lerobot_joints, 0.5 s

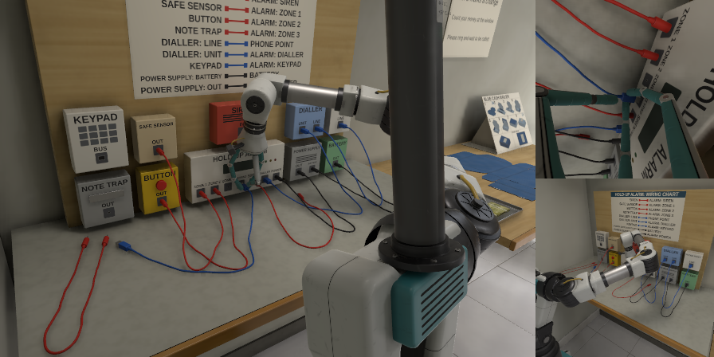R joints 128 49 -105 88 -90 85 -120, 691 -266 50, 28 -11 -95, 88 -36 30, 17, tips 0 -19 167, 12 3 201, -10 8 201. Torso joints 175. Base. Camera -79 362 495, 68 -63 -39, -66 -75 5
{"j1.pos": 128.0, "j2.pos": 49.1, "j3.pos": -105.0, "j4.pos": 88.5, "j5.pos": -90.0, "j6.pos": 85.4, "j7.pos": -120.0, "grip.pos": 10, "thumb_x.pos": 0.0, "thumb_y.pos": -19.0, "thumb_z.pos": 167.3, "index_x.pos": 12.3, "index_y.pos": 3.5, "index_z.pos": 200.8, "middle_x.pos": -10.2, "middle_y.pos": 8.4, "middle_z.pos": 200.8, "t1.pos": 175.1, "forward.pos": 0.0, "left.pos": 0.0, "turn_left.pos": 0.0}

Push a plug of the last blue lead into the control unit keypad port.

{"j1.pos": 127.7, "j2.pos": 48.5, "j3.pos": -104.9, "j4.pos": 87.0, "j5.pos": -90.0, "j6.pos": 85.2, "j7.pos": -120.8, "grip.pos": 1, "thumb_x.pos": 0.0, "thumb_y.pos": -18.6, "thumb_z.pos": 167.5, "index_x.pos": -1.4, "index_y.pos": 2.5, "index_z.pos": 196.9, "middle_x.pos": 2.9, "middle_y.pos": 4.5, "middle_z.pos": 196.5, "t1.pos": 175.1, "forward.pos": 0.1, "left.pos": -0.1, "turn_left.pos": 0.0}
